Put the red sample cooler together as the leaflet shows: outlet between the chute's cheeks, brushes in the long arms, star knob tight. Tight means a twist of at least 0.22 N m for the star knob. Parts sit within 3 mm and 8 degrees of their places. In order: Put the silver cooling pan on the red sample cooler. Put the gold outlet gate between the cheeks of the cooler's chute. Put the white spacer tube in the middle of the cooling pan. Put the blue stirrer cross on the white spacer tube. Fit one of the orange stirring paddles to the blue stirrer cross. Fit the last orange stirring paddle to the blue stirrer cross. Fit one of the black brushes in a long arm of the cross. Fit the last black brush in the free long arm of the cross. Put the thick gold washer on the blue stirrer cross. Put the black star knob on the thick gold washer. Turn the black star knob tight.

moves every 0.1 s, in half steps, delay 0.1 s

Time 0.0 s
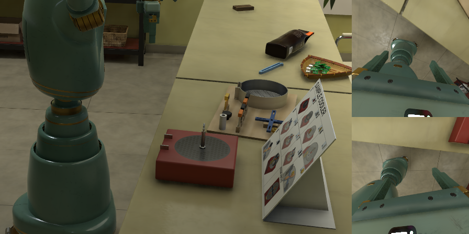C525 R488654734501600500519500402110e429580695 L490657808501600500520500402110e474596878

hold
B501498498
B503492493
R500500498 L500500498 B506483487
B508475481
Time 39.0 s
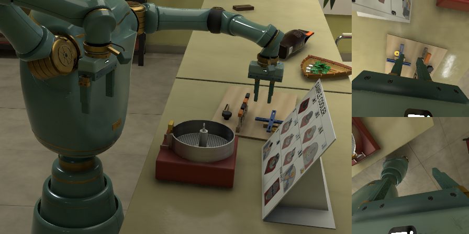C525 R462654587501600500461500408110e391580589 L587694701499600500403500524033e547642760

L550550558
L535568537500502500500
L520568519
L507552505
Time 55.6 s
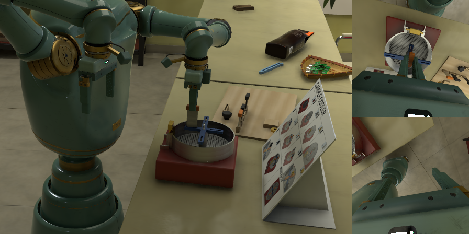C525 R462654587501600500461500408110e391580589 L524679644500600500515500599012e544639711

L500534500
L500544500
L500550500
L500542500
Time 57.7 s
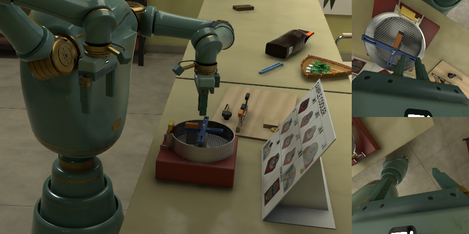C525 R462654587501600500461500408110e391580589 L533686656500600499489501599026e548644726

L535506552500464500500
L533506551500464500500
L533506549502464500504
L532508547502464500500
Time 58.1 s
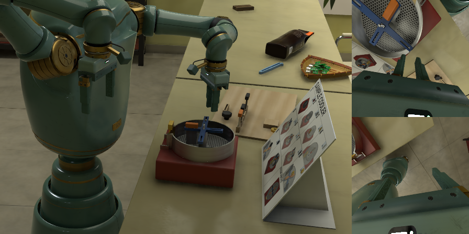C525 R462654587501600500461500408110e391580589 L540688666500600499465501594026e549644739

L530508545500464500497
L532508547500466500500
L532508547500466500500
L532510547500464500500
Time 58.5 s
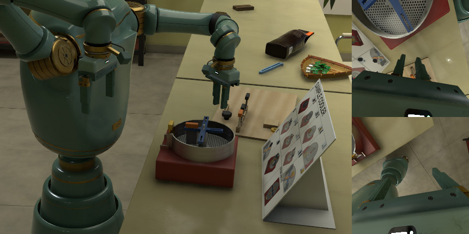C525 R462654587501600500461500408110e391580589 L549690678500600499438500579027e549643750

L534510547502464500500
L535510550502464500500
L537512552500464500500
L538514556500464500500
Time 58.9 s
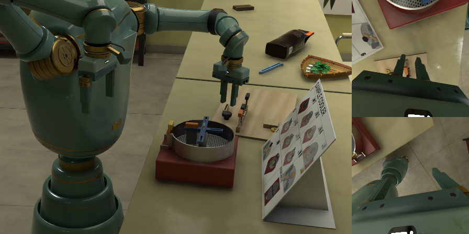C525 R462654587501600500461500408110e391580589 L556692689500600500419500559027e547643760

L540516558500466500500
L540520560500466498500
L535522553500472498500
L523524536500482500500
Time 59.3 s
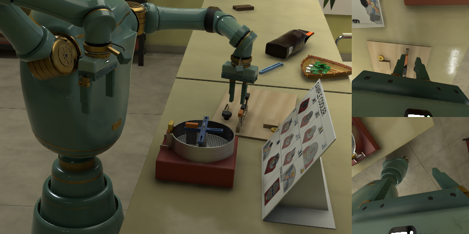C525 R462654587501600500461500408110e391580589 L565696701500600499406500535027e543644770

L513518520500490500500
hold
hold
hold
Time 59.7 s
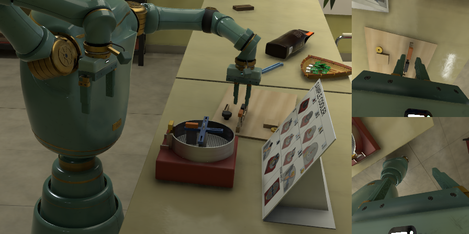C525 R462654587501600500461500408110e391580589 L569700707500600499403500526027e541646774

hold
L500500500
L500500498
hold
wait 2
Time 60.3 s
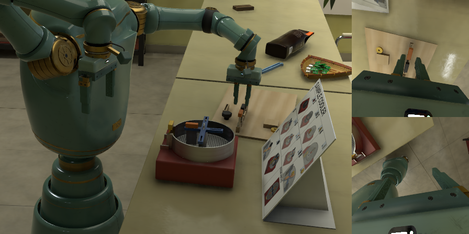C525 R462654587501600500461500408110e391580589 L569700706500600499403500526027e542646774

L498520500
L498542502
L500546502
L500536500
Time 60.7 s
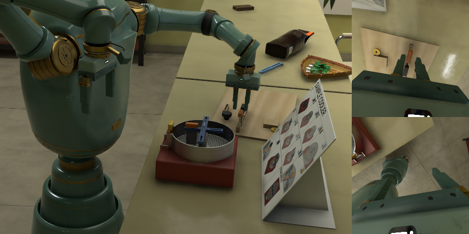C525 R462654587501600500461500408110e391580589 L568706707500600499403500526027e541649774

L498520500
hold
hold
L500498500500500500473
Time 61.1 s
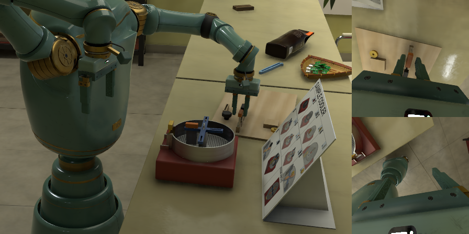C525 R462654587501600500461500408110e391580589 L568710706500600499403500526027e541651773

hold
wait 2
L500496502
L500478500
L500460500
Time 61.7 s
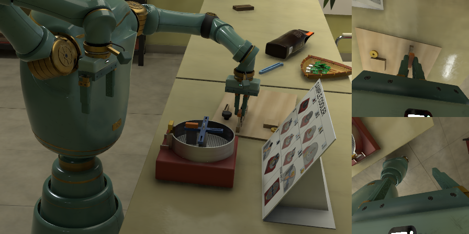C525 R462654587501600500461500408110e391580589 L568710706500600499403500526012e541651773

L498458500
L498464500
L500478500
hold
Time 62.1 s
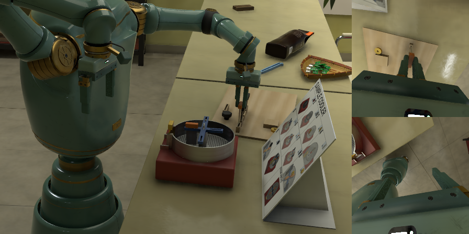C525 R462654587501600500461500408110e391580589 L568702706500600499403500526012e542647774

hold
hold
L495480491500506500500
L489462478500516500500
